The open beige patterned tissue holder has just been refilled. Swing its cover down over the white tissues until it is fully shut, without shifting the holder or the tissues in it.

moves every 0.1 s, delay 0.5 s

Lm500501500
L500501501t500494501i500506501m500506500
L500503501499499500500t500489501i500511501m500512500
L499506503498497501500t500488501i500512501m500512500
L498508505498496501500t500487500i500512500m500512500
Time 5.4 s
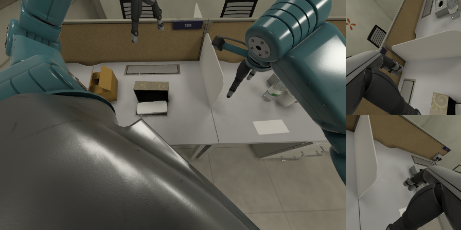C559 R555569321500600500568500573096t515488623i521606624m504606625e585550255 L480549362500600500432500427096t515512623i521394624m504394625e406544331

L497511508497495501500t500488500i500511500m500512500
L497515510496493502500t500488500i500511500m500512500
L496518511495492503500t500488500i500511500m500512500
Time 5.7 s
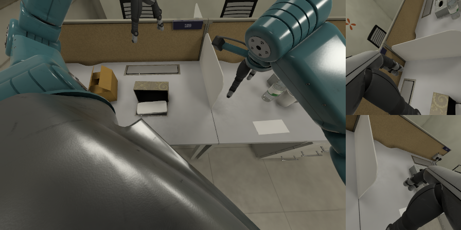C559 R555569321500600500568500573096t515488623i521606624m504606625e585550255 L480549362500600500432500427096t515511624i521396625m504396625e406544331

L496521512494491503500t500489500i500511500m500512500
L495524514493490502500t500490500i500510500m500507500
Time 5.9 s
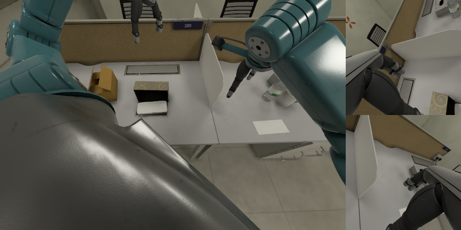C559 R555569321500600500568500573096t515488623i521606624m504606625e585550255 L479550362499600499433499426082t515502624i521405626m504405625e406544331

L494525516493489502500t500498500i500506500m500505500
L494527516493488503500t500498500m500503500
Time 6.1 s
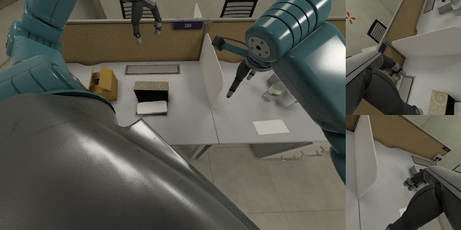C559 R555569321500600500568500573096t515488623i521606624m504606625e585550255 L479552364499600497436497423067t515494624i521413626m504412625e406545331

L494529516493488504500i500503500m500501500
L495530516493488504500t500490498i500507498m500503499
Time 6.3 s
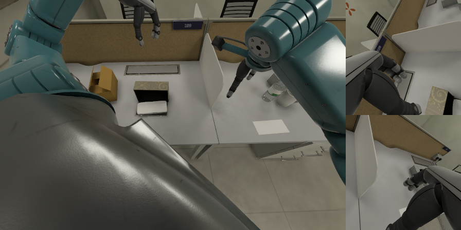C559 R555569321500600500568500573096t515488623i521606624m504606625e585550255 L478556366497600493440492420053t515487625i521419626m504419625e406545331

L495529516492488503500t500499500i500501500m500501500
L494528516493487503500t500499500i500498500
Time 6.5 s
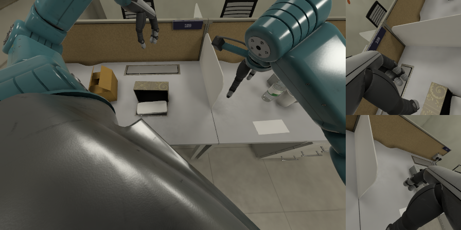C559 R555569321500600500568500573096t515488623i521606624m504606625e585550255 L477561369496599487447487416040t515481625i521426626m504426625e406545331

L494527516493487503500t500502501e511456506
L495525516493489503500t500501500i500498500
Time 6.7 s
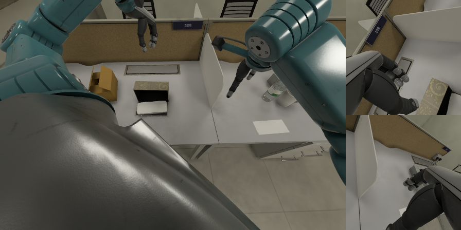C559 R555569321500600500568500573096t515488623i521606624m504606625e585550255 L475567372495598481455481413037t515480625i521429626m504428625e406544331

L496523515494490502500
L496520513495491502500
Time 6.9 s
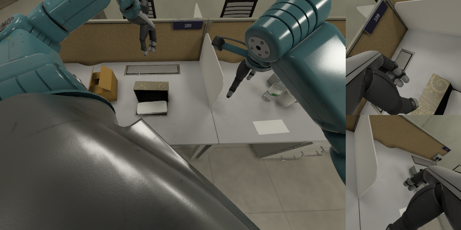C559 R555569321500600500568500573096t515488623i521606624m504606625e585550255 L474573375494597475463475411032t515477624i521432625m504429625e406540331

L495518512495491502500
L496515510496493502500
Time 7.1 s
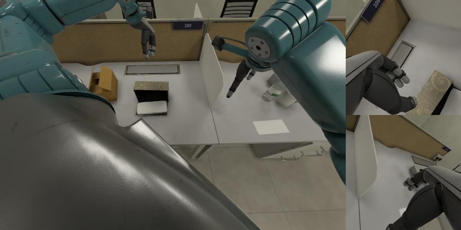C559 R555569321500600500568500573096t515488623i521606624m504606625e585550255 L473579378495595469472468409031t515476624i521431625m504429625e407531332

L497513508497494501500
L497510505498496501500
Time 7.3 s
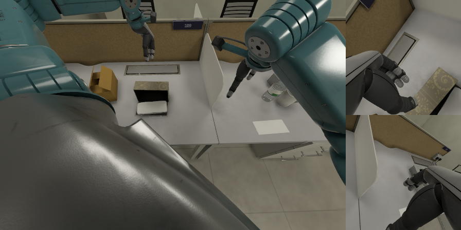C559 R555569321500600500568500573096t515488623i521606624m504606625e585550255 L472585381495593463481463409032t515477624i521430625m504429625e411522334

L497506503499497501500
L499503502
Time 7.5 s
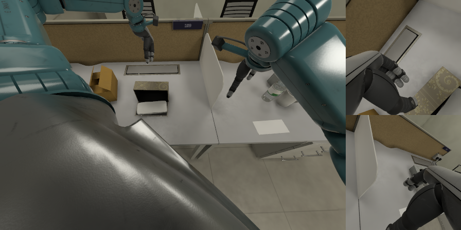C559 R555569321500600500568500573096t515488623i521606624m504606625e585550255 L471589384496591459488458410033t515477624i521429625m504429625e415519336

hold
hold
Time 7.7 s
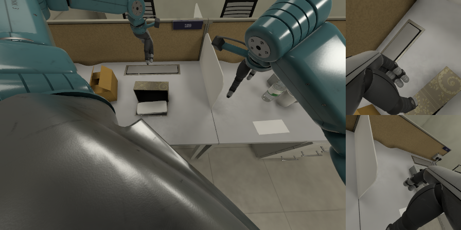C559 R555569321500600500568500573096t515488623i521606624m504606625e585550255 L470593386497589455494455411033t515477624i521429625m504429625e418517338

hold
L500502500
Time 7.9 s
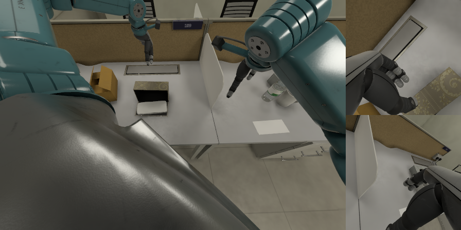C559 R555569321500600500568500573096t515488623i521606624m504606625e585550255 L469595387498588453497453412033t515477624i521429625m504429625e420517339

L500504499499500500500
L500509499498500500500
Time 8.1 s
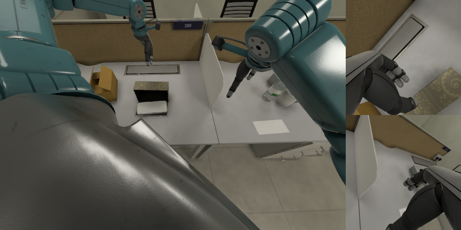C559 R555569321500600500568500573096t515488623i521606624m504606625e585550255 L469596388499588453498453412033t515477624i521429625m504429625e421517339

L501513498498500500500
L501517497498500500500
L500519497497500500500
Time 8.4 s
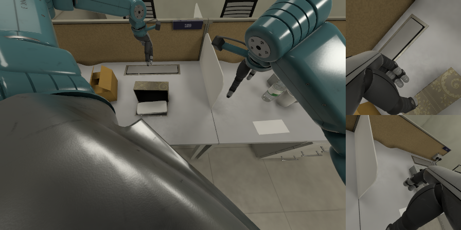C559 R555569321500600500568500573096t515488623i521606624m504606625e585550255 L469596388498588453498453412033t515477624i521429625m504429625e421517339

L500523496497500500500
L500525496497500500500
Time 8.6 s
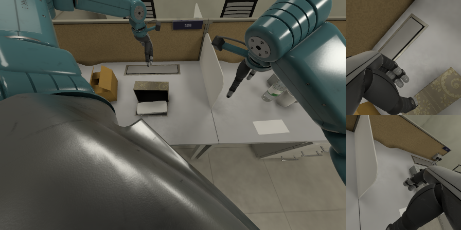C559 R555569321500600500568500573096t515488623i521606624m504606625e585550255 L469596388499588453498453412033t515477624i521429625m504429625e421517339

L500525496497500500500
L499524496497500500500
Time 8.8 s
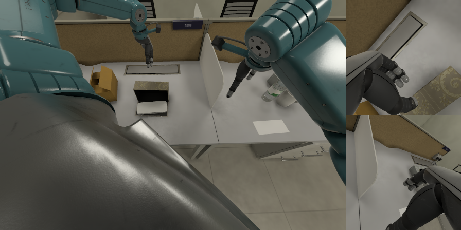C559 R555569321500600500568500573096t515488623i521606624m504606625e585550255 L469599387498587451498451413033t515477624i521429625m504429625e422518340

L500523496497500500500
L500521497497500500500
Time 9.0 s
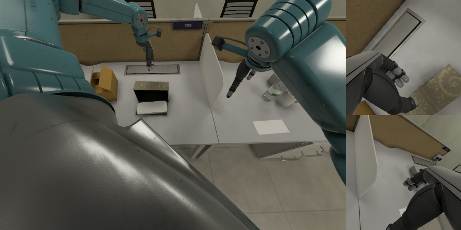C559 R555569321500600500568500573096t515488623i521606624m504606625e585550255 L469603386498586449498449414033t515477624i521429625m504429625e424519341

L500517498498500500500
L500514499498500500500
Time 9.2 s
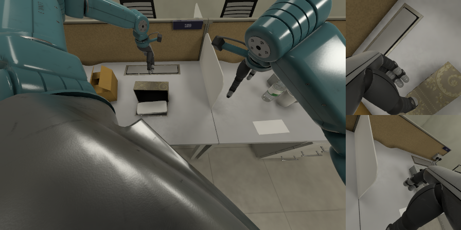C559 R555569321500600500568500573096t515488623i521606624m504606625e585550255 L469609385498585447498447415033t515477624i521429625m504429625e426520342

L500510499
L500507500
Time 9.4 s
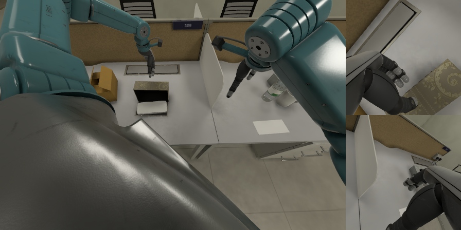C559 R555569321500600500568500573096t515488623i521606624m504606625e585550255 L469614384498584445498445416033t515477624i521429625m504429625e428522343

hold
hold
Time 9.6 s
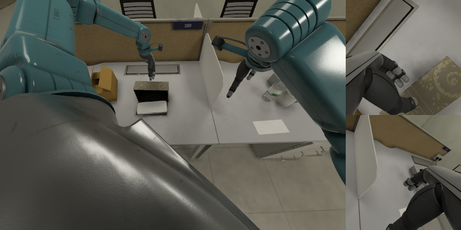C559 R555569321500600500568500573096t515488623i521606624m504606625e585550255 L469618384498582443499443418033t515477624i521429625m504429625e430524345

hold
L500500499
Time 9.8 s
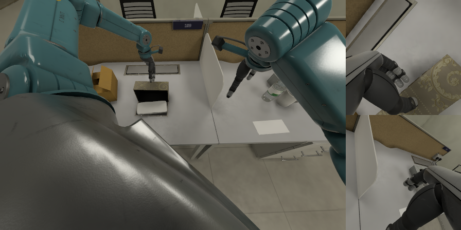C559 R555569321500600500568500573096t515488623i521606624m504606625e585550255 L469621383498581442498442419033t515477624i521429625m504429625e431525345

L500500497
L500500496
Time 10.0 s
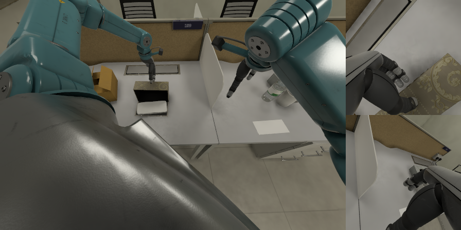C559 R555569321500600500568500573096t515488623i521606624m504606625e585550255 L469623383498581442499442419033t515477624i521429625m504429625e432526346

L500499496501500500500
L499499496502500500500
L500498495503500499500
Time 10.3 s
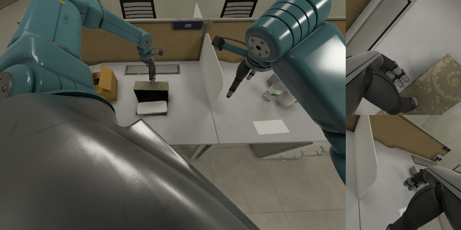C559 R555569321500600500568500573096t515488623i521606624m504606625e585550255 L469623383498581442498442419033t515477624i521429625m504429625e432526346

L500498496504500500500
L500497495504500500500
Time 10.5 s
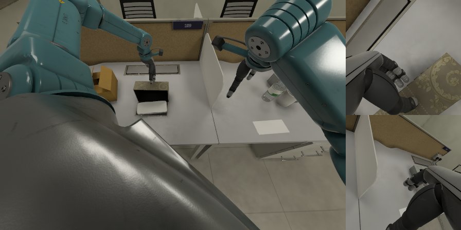C559 R555569321500600500568500573096t515488623i521606624m504606625e585550255 L469623382498581442498442419033t515477624i521429625m504429625e432526346

L500497494505500500500
L500497493505500500500
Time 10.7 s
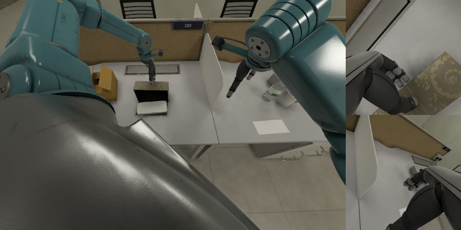C559 R555569321500600500568500573096t515488623i521606624m504606625e585550255 L469623382498582443498443418033t515477624i521429625m504429625e431526345

L499497493505500500500
L499497492505500500500
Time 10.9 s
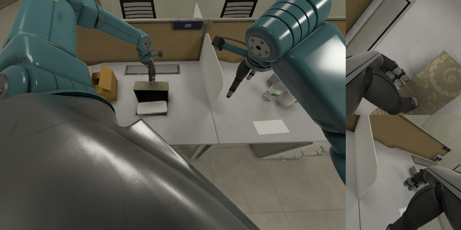C559 R555569321500600500568500573096t515488623i521606624m504606625e585550255 L469622381498583445498445417033t515477624i521429625m504429625e430525345

L500497493505500500500
L500498494505500500500
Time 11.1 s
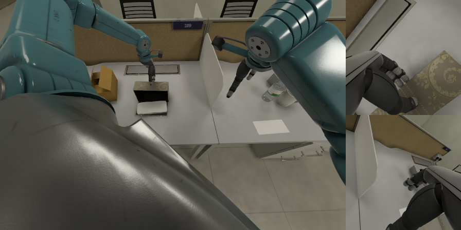C559 R555569321500600500568500573096t515488623i521606624m504606625e585550255 L469622380498585447498447415033t515477624i521429625m504429625e428524344

hold
hold
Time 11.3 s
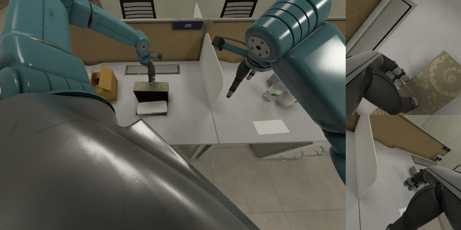C559 R555569321500600500568500573096t515488623i521606624m504606625e585550255 L469621379498587451498451413033t515477624i521429625m504429625e426523343

L500500499
hold
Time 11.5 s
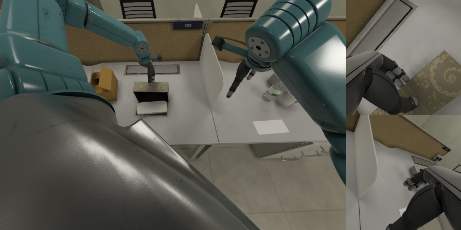C559 R555569321500600500568500573096t515488623i521606624m504606625e585550255 L469621377498589454498454411033t515477624i521429625m504429625e424522342

hold
L500499498502500500500
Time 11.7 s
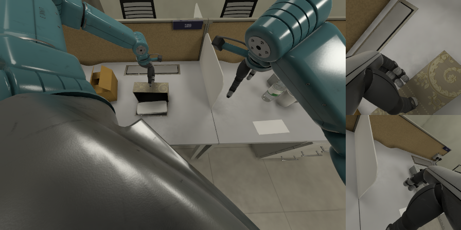C559 R555569321500600500568500573096t515488623i521606624m504606625e585550255 L469620376498591458498458409033t515477624i521429625m504429625e422522341

L500499497503500500500
L500499496504500500500
L500499495504500500500
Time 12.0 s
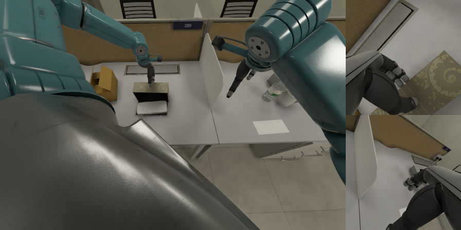C559 R555569321500600500568500573096t515488623i521606624m504606625e585550255 L469620376498591458498458409033t515477624i521429625m504429625e422522340

L499498494505500500500
L499498493505500499500
